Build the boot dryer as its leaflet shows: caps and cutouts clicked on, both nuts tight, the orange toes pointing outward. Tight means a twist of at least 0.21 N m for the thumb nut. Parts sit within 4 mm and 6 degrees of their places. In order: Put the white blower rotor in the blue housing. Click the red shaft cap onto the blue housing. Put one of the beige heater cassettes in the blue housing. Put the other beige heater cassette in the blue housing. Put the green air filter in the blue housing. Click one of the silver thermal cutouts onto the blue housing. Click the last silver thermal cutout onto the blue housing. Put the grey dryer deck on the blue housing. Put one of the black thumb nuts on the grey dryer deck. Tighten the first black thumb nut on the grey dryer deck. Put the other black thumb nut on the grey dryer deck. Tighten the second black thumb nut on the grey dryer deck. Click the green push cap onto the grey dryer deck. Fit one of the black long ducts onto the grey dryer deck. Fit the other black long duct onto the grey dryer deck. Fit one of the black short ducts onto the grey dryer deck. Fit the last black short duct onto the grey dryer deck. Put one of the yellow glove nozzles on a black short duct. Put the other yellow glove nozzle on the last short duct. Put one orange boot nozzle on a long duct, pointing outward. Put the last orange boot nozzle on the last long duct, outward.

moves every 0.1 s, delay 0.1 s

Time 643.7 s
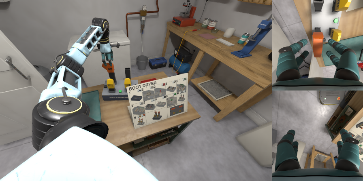C549 R604571244498600500425498567112t519434631i519566631m481566631r481434631e594506168 L452593401499600500503500400051t519534631i519466631m481466631r481533631e430561331 E542548

hold
hold
hold
hold
B494501500
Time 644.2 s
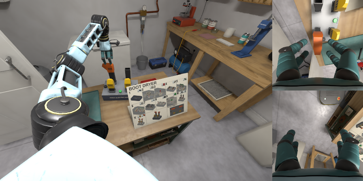C549 R604571244498600500425498567112t519434631i519566631m481566631r481434631e594506168 L452591401498600500503500400051t519534631i519466631m481466631r481533631e431560331 E542548

B483501500
B471502500
B460503500
B449505500
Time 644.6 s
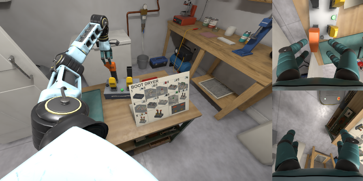C549 R603571243497600500425498567112t519434631i519566631m481566631r481434631e594506168 L451591400498600500503500400051t519534631i519466631m481466631r481533631e430560331 E542548

B441505500
B436506500
B433506500
B432506499
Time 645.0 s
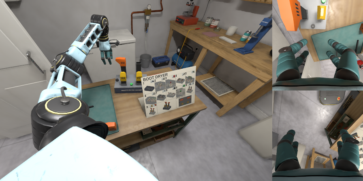C549 R604571244498600500425498566112t519434631i519566631m481566631r481434631e597507170 L452591401498600500503500400051t519534631i519466631m481466631r481533631e433560333 E542548

B434506499
B438505500
B444505500
B452504500
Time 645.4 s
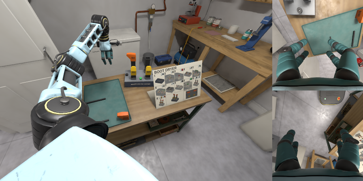C549 R604571244498600500425498567112t519434631i519566631m481566631r481434631e597507171 L452591401499600500503500400051t519534631i519466631m481466631r481533631e434560334 E542548

B462503500
B474502500
B486501500
hold
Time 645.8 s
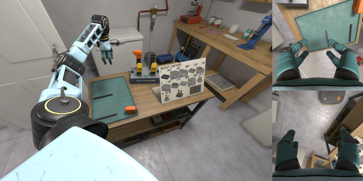C548 R605570244498600500425498567112t519434631i519566631m481566631r481434631e596507170 L453591401499600501503501400051t519534631i519466631m481466631r481533631e433560333 E542548

hold
hold
hold
hold
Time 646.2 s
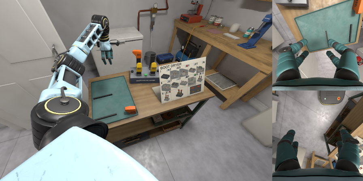C549 R604571244497600500425498567112t519434631i519566631m481566631r481434631e594506168 L452592401498600500503500400051t519534631i519466631m481466631r481533631e431560331 E542548

hold
hold
hold
hold
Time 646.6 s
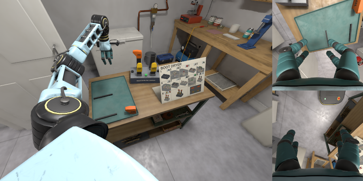C549 R604571244498600500425498567112t519434631i519566631m481566631r481434631e594507169 L452591401499600500503500400051t519534631i519466631m481466631r481533631e431560331 E542548

hold
hold
L500499497t500499500i500501500m500501500r500499500
L504504491t500497500i500505499m500504500r500496500
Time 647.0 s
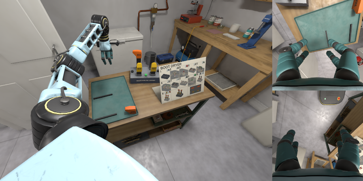C549 R604571244498600500425498567112t519434631i519566631m481566631r481434631e594506168 L452591401498600500503500400051t519534631i519466631m481466631r481533631e431560331 E542548

L510510484500499500500t500494499i500510498m500510499r500490499e484499492
L518518472t500499500i500501500m500501500r500500501e474497486
L524525463500498499500t500501500r500502500
L529530455499498499500i500495501
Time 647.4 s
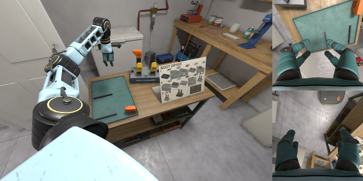C549 R604570244497600500425498567112t519434631i519566631m481566631r481434631e594506168 L455594396498600501503501400043t519530631i519471630m481471630r481529631e427560329 E542548

L531532452499498499500
L531533451498498499500t500501500
L531534452499498498500
L531535452498497498500
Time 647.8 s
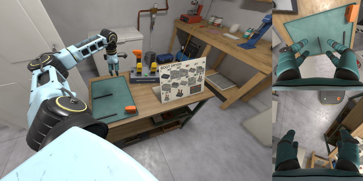C549 R604570244497600500425498567112t519434631i519566631m481566631r481434631e594506169 L465605383498600501505501400048t519532631i519468631m481468631r481532631e418557324 E542548

L530535452
L530534451499497499500
L530533451499498499500
L532533452499498499500
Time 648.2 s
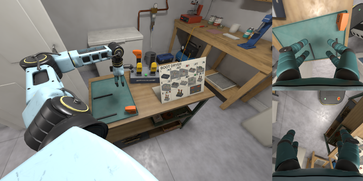C549 R604570244497600500425498567112t519434631i519566631m481566631r481434631e594506169 L474616369498600501508501400049t519532631i519468631m481468631r481532631e415554321 E542548

L532534453499498499500
L532537454
L529540456499498499500
L527542459
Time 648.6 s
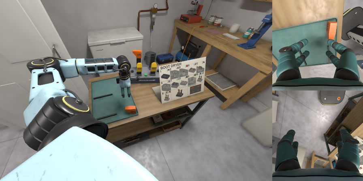C549 R604571244497600500425498567112t519434631i519566631m481566631r481434631e594506169 L484627354498600500511500401049t519532631i519468631m481468631r481532631e416558322 E542548

L525543463
L521537470500500499500
L516529477
L509517486
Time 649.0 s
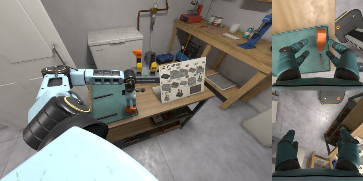C549 R604571244497600500425498567112t519434631i519566631m481566631r481434631e594506169 L492640343499600500512500401049t519532631i519467631m481468631r481532631e420568323 E542548

hold
hold
hold
hold
hold
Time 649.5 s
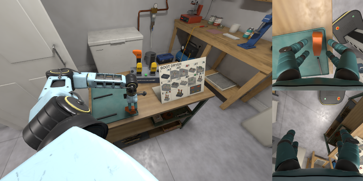C549 R604571244497600500425498567112t519434631i519566631m481566631r481434631e594506169 L493643341500600500511500401049t519532631i519467631m481468631r481532631e422571323 E542548

hold
hold
L499500500
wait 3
L499504500
L499509500500501500500
L499516500
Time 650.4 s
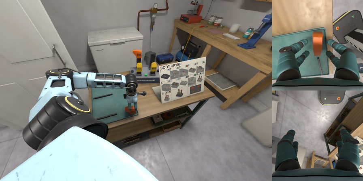C549 R604571244497600500425498567112t519434631i519566631m481566631r481434631e594506169 L493643341500600500511500401049t519532631i519467631m481468631r481532631e422571323 E542548

L500522499
L500525499
L500526498
L500522498
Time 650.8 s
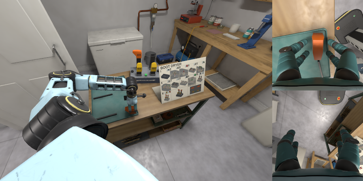C549 R604571244497600500425498567112t519434631i519566631m481566631r481434631e594506169 L493648342499600499510499401049t519532631i519467631m481468631r481532631e423574323 E542548

L499517499
L499510499
hold
hold
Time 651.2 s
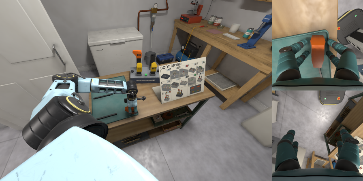C549 R604571244497600500425498567112t519434631i519566631m481566631r481434631e594506169 L493656341499600499510499401049t519532631i519467631m481468631r481532631e424576323 E542548

hold
L500500499
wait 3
Lt500496500i500504500m500504500r500496500
Li500506500m500505500r500495500
Lt500496500i500504500m500503500r500496500
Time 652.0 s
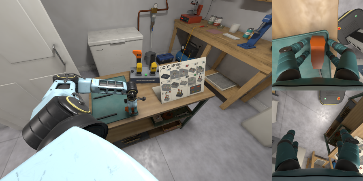C549 R604571244497600500425498567112t519434631i519566631m481566631r481434631e594506169 L493656341499600500510500401048t519532631i519468631m481469631r481532631e424577323 E542548

Lt500496499i500506499m500505499r500494499
Lt500496500i500505500m500504500r500496500
Lt500496500i500505500r500495500
Lt500496501i500504501m500503501r500496501
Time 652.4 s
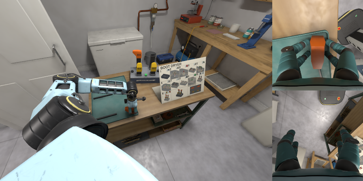C549 R604571244497600500425498567112t519434631i519566631m481566631r481434631e594506169 L493656341499600500510500401038t519527631i519473631m481473630r481527631e424577323 E542548

Lt500498500i500501500m500501500r500499500
Lt500497499i500507498m500506499r500495499
Lt500493498i500513496m500512497r500488497
Lt500490497i500517494m500516495r500484495
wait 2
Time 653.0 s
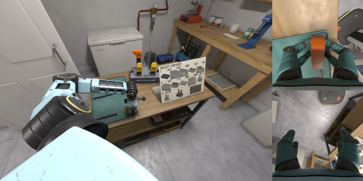C549 R604571244497600500425498567112t519434631i519566631m481566631r481434631e594506169 L493656341499600500510500401030t519524631i519477631m481477631r481523631e424577323 E542548

Li500515495
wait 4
L499497500
L499494500
L500486500
L500479499
